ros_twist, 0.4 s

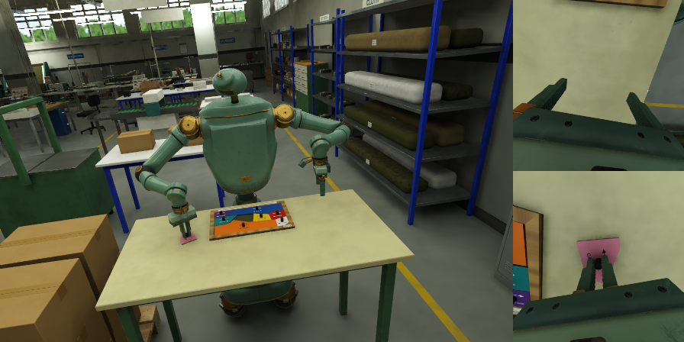R 407 -301 19, 0 1 -100, 48 -87 0, 13. L 353 334 125, 1 1 -100, -99 17 0, 110. Base. Camera 1559 -68 768, -92 9 -39, 13 99 -9

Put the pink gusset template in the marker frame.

right_twist: {linear: {x: 0.001, y: 0.000, z: 0.053}, angular: {x: 0.00, y: 0.00, z: 0.02}}
right_gripper: {position: 0.000}
left_twist: {linear: {x: 0.000, y: 0.000, z: 0.000}, angular: {x: 0.00, y: 0.00, z: 0.00}}
left_gripper: {position: 0.110}
cmd_vel: {linear: {x: 0.000, y: 0.000}, angular: {z: 0.000}}
